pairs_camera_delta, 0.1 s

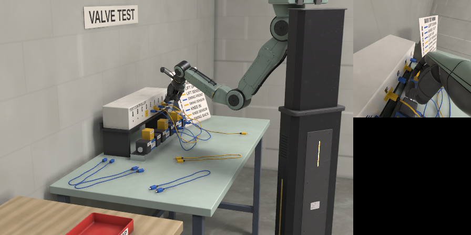R -54 -82 2577, -44 86 27, 26 -17 95, 8, tips 22 37 129, 23 76 131, 8 53 89, -13 48 80. Base. Camera 748, -1 -97 -24

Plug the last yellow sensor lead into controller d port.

position x=+6 y=-4 z=-9 rotation rx=+0.0 ry=-0.7 rz=-0.2 grip=+3 thumb thumb_x=+0 thumb_y=-2 thumb_z=+0 index index_x=+0 index_y=+2 index_z=+0 middle middle_x=+0 middle_y=+0 middle_z=+0 ring ring_x=+0 ring_y=+0 ring_z=+0 | base forward=+0 left=+0 turn_left=+0.0
